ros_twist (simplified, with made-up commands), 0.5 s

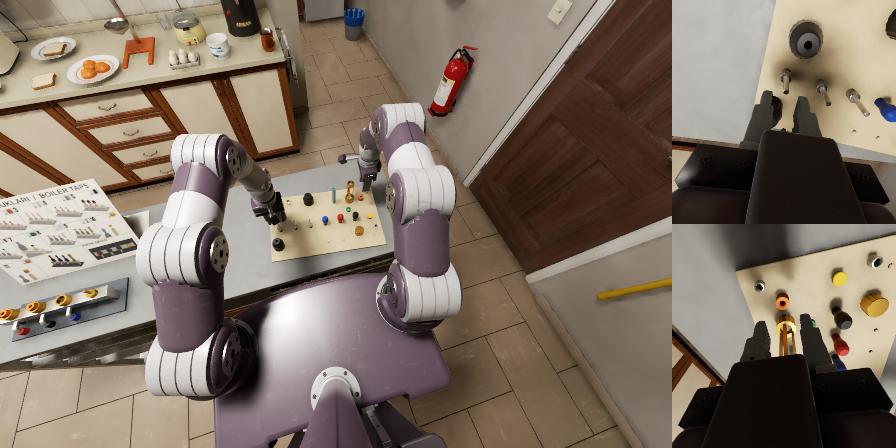R 532 -279 940, -1 1 -100, -99 12 1, 36. L 480 78 929, 0 0 -100, 0 -100 0, 27. Base. Camera 6 -19 1714, 44 -12 -89, -27 -96 0

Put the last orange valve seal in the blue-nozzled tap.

right_twist: {linear: {x: 0.004, y: 0.000, z: -0.006}, angular: {x: 0.00, y: 0.00, z: -0.06}}
right_gripper: {position: 0.036}
left_twist: {linear: {x: 0.004, y: -0.003, z: -0.002}, angular: {x: 0.00, y: 0.00, z: 0.00}}
left_gripper: {position: 0.027}
cmd_vel: {linear: {x: 0.000, y: 0.000}, angular: {z: 0.000}}
